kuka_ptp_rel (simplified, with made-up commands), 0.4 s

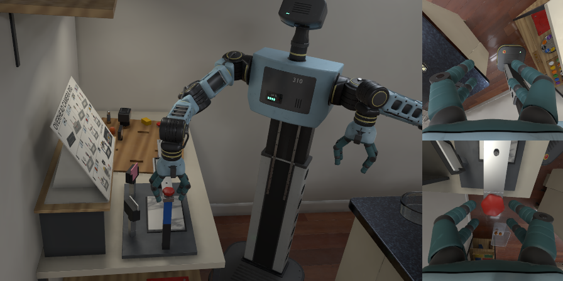R joints 72 10 -52 41 -128 97 70, 630 -172 251, 0 0 -100, -66 75 0, 52, tips 19 -34 131, 19 34 131, -19 34 131, -19 -34 131. L joints 83 79 -61 126 -78 108 -41, 361 301 400, 0 0 -100, 0 -100 0, 60, tips 19 38 131, 19 -38 131, -19 -37 131, -19 38 131. Torso joints 828. Base. Camera 1510 353 978, -81 -37 -46, -46 89 9

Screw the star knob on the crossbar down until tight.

R: PTP_REL {A1 -1.12, A2 4.16, A3 -3.97, A4 8.02, A5 4.92, A6 0.20, A7 -34.73}
R: GRIP(51.9)
L: GRIP(60.3)
